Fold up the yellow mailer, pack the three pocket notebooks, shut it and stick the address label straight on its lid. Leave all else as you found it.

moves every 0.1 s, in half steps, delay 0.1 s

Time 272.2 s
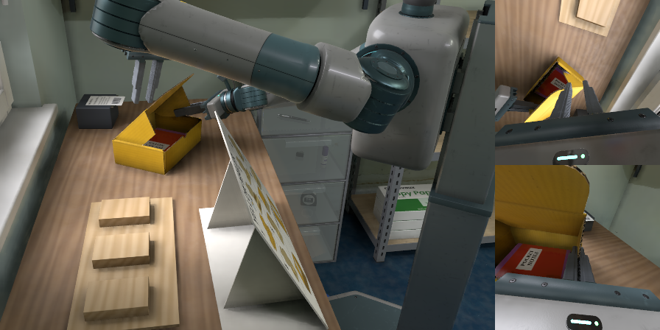C530 R445659598413535534537499593002e564643633 L431624539477597511414485451026e449549447

L490492542482570481508
L492498543485570481500
L492500543486570483508
L490500544488570482500
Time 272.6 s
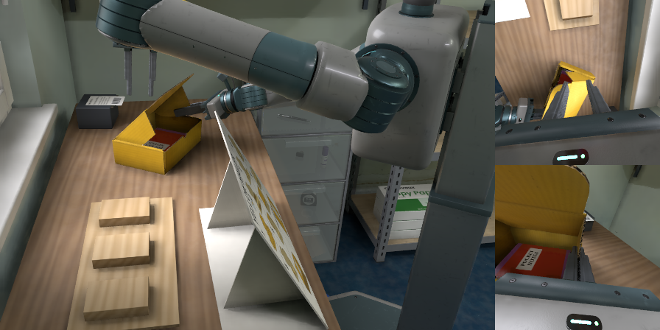C530 R445659598413535534537499593002e564643633 L429623545491599506401492487042e448551456

L495500553488568482513
L505502569488564482500
L519504580490550488507
L529506580494532492500
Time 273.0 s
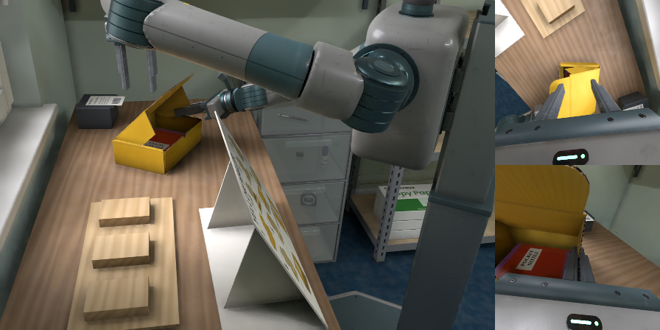C530 R445659598413535534537499593002e564643633 L428623554503600500403503524063e449555471

L531504563
L521502538
hold
hold
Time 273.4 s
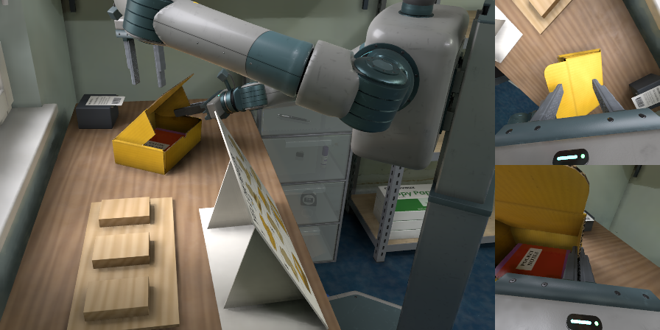C530 R445659598413535534537499593002e564643633 L432624564506600497407507537070e453557484

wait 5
L500500497
hold
hold
L514512491500498500500
L525522487500496500500
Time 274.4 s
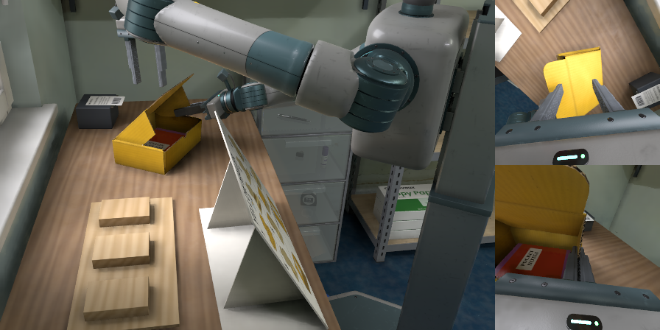C530 R445659598413535534537499593002e564643633 L432624565506600497407507537070e453557485

L531532485
L531536485
L525542487
L521548491
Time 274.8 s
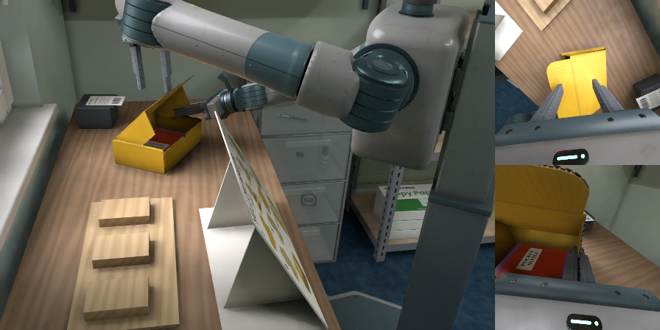C530 R445659598413535534536499593002e564643633 L436628563506600497407507535069e451559482

L515554493
L507556496
L497552500
L488548502
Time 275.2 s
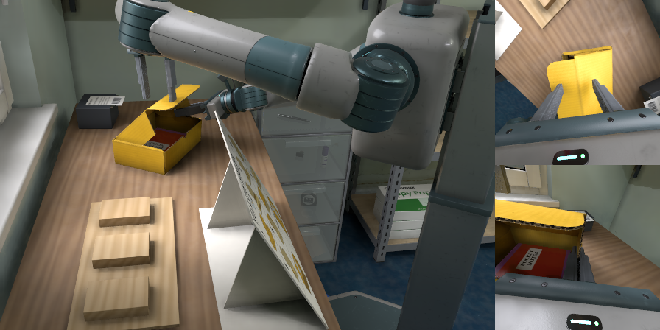C530 R445659598413535534536499593002e564644633 L439635562507600497407507535070e450562480

L481544505
L475540508
L472532510
L472524510
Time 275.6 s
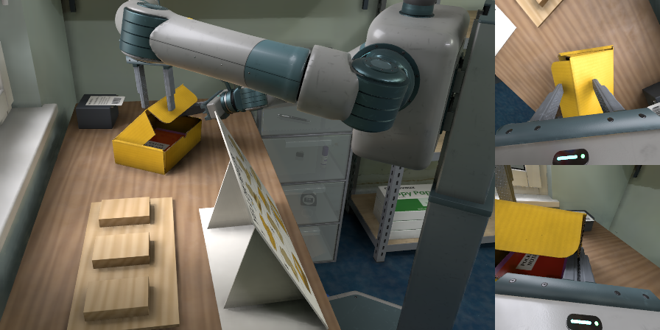C530 R445659598413535534536499593002e564643633 L437641563507600497407508535071e450566482

L479516507
L490508503
L506496498e500494497
L519486492e498486488
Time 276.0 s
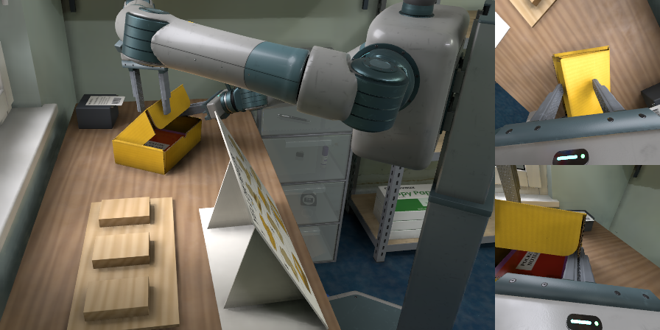C530 R445659598413535534537499593002e564643633 L434644564507600496407508535070e450568484

L525478490e499478486
R502506499 L522474489
R503500500 L516478492
R501492502501502494516 L511484494
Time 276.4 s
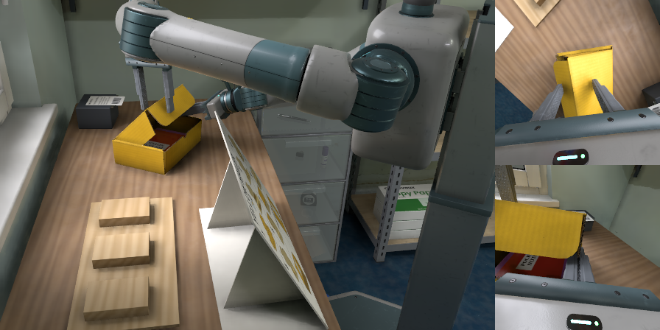C530 R445659598413535534537499593002e564643633 L437642563507600497407507536070e450565482

L507490496
hold
hold
R505494496500500500500e495492504
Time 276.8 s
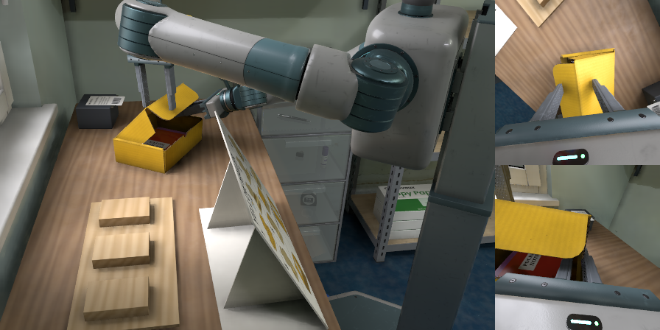C530 R445658598414537535537499593019e563643633 L438640563506600497407507535070e450564481

R518494488 L502498499
R536492481500498500500
R556492474499490493500
R571492476500480487495
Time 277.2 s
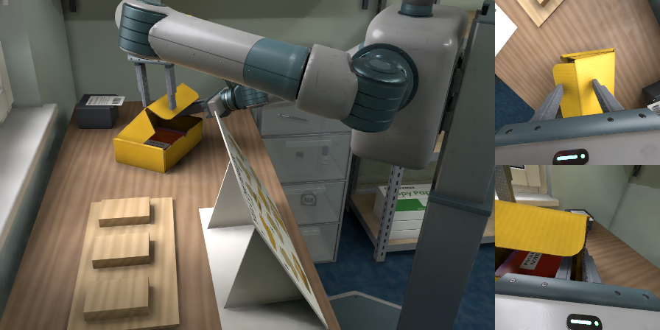C530 R447658597414537535537499593019e563642634 L438640563506600497407507535070e450564481

R563494492499470480500
R550494508498462476486e559418578
R531494521497456471500
R513494523496452470500
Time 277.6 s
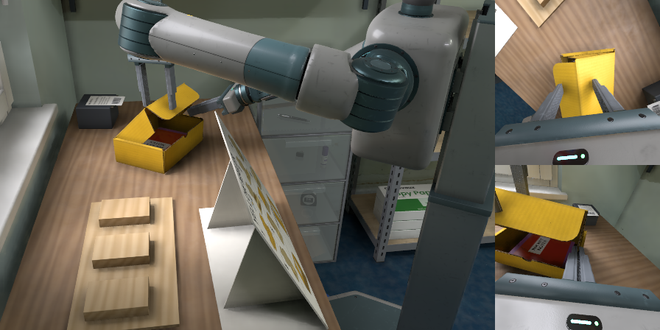C530 R456657595414545523524496597000e571637641 L438639563506600497407507536070e450564481

R500494516496452467500
R491492505495452468500
R479496499495452468500
R470498499496454470500
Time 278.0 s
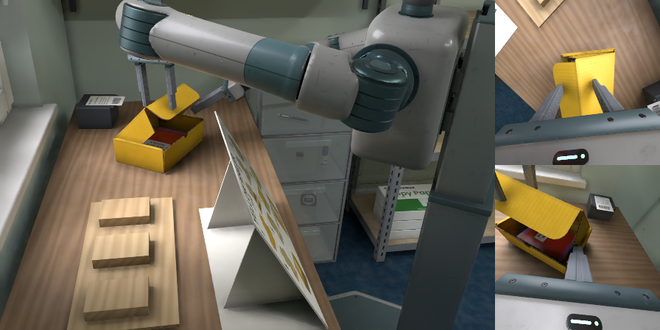C530 R457657598419559501498496600000e576620652 L438639563506600497407507535070e450564481

R474498500496468480500
hold
R493496498499492496500
hold
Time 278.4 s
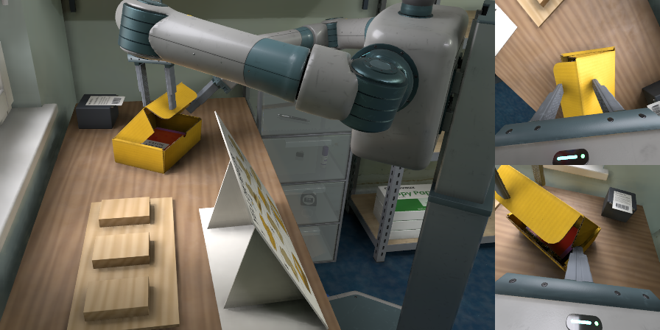C530 R453657599429569485479500598000e573609654 L438640563506600497407507535070e450564481

hold
hold
R501508502500502500500
R502518506500504500500 L499500498
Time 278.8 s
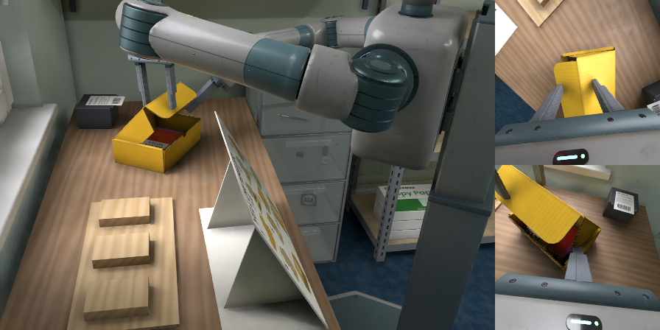C530 R453657599430569484477500597000e572608654 L438639563506600497407507535070e450564481

R502526506 L492498506500502500500
R503528503 L484496516
R503520500 L483502517
L486512511
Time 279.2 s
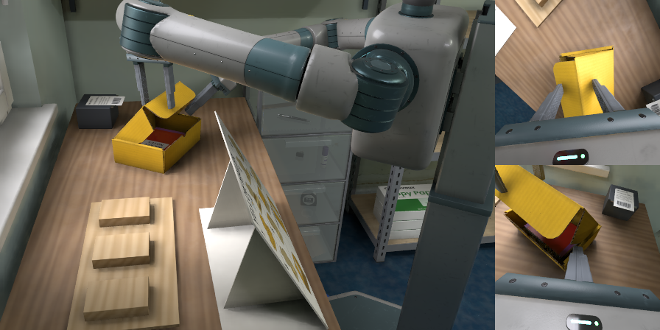C530 R453660599429569484478500598000e573610654 L437639564507600497407507536070e450564482

L493526504
L497536500501500502500
L506544498502502506500
L509550495505502512500
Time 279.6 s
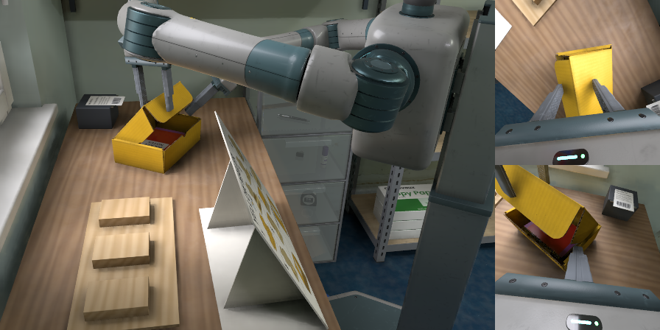C530 R453660599429568484479500598000e573611654 L436643565507600497407507536070e451566484

L511550494508500522500
L509548492512500527500
L512552490511500530500
L514556489510500528500
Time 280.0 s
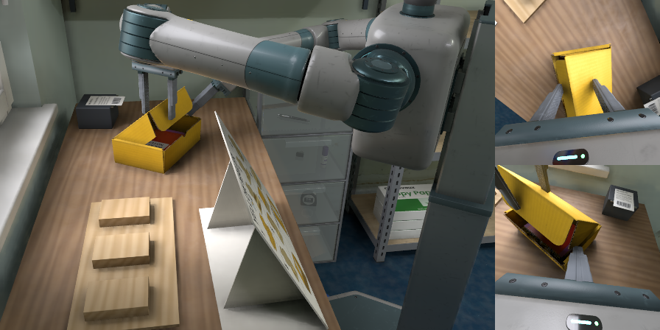C530 R453660599429568484479500598000e573611654 L437647565494600502407494536071e449567481

L517556486509500524500
L521556485506502516500
L520546486499500498500
L511522491492500481500
